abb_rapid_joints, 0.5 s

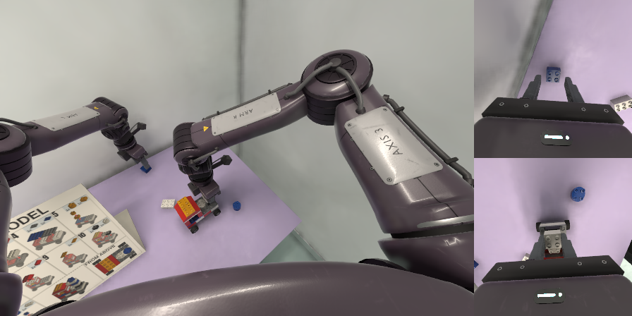R joints 100 -2 -116 93 -64 8 62, 402 63 99, 0 -1 -100, -84 -54 0, 31. L joints 90 31 -125 50 -61 22 -102, 609 351 49, 0 0 -100, -59 -80 0, 48. Torso joints 722. Base. Camera 131 -6 664, 60 -7 -80, -12 -99 0
T_ROB_R: MoveAbsJ [100.1,-2.2,-115.5,92.5,-64.0,8.5,61.6], vmax, fine, tool0;
T_ROB_R: g_MoveTo 30.6;
T_ROB_L: MoveAbsJ [90.0,31.0,-125.5,49.9,-61.1,21.9,-101.8], vmax, fine, tool0;
T_ROB_L: g_MoveTo 47.6;
Set_torso [721.6];
Set_base [0.0,0.0,0.0];

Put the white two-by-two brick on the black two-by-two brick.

T_ROB_R: MoveAbsJ [98.9,-2.5,-116.4,91.7,-63.3,7.7,61.1], vmax, fine, tool0;
T_ROB_R: g_MoveTo 17.9;
T_ROB_L: MoveAbsJ [89.9,30.7,-125.6,49.5,-61.1,22.1,-101.9], vmax, fine, tool0;
Set_base [0.1,0.0,0.0];
